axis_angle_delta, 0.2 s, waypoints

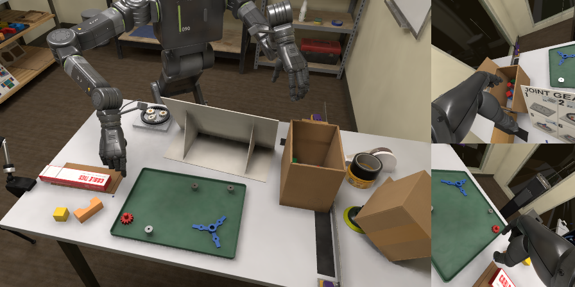R 559 -455 148, -1 0 -100, 97 -23 -1, 29, tips 15 17 124, 15 77 126, 7 44 74, -10 41 66, -21 39 59. L 625 80 350, -1 0 -100, -100 0 1, 96, tips 15 12 123, 21 -106 124, 4 -106 125, -13 -107 122, -28 -104 102. Base. Camera 1288 -486 871, -66 33 -67, 42 91 2

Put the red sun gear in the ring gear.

right position: -0.2 0.2 0.2; rotation: -0.43 -0.90 -0.12 0.2; gripper: 2.9; thumb: 0.0 0.0 0.0; index: 0.0 0.0 0.0; middle: 0.0 0.0 0.0; little: 0.0 0.0 -0.1
left position: -0.2 0.3 0.1; rotation: -0.40 -0.91 -0.04 0.2
base: 1.7 -1.9 2.8
